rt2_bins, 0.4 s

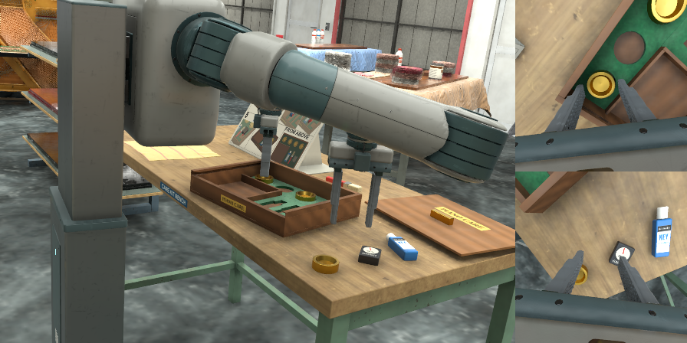R 403 -229 88, 0 0 -100, 88 -47 0, 65. L 435 258 55, 0 0 -100, -48 -88 0, 62. Base. Camera -323 -1192 526, 43 86 -28, 90 -43 9

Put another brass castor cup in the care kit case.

0 128 128 128 128 128 128 126 144 116 161 128 128 146 131 128 128 128
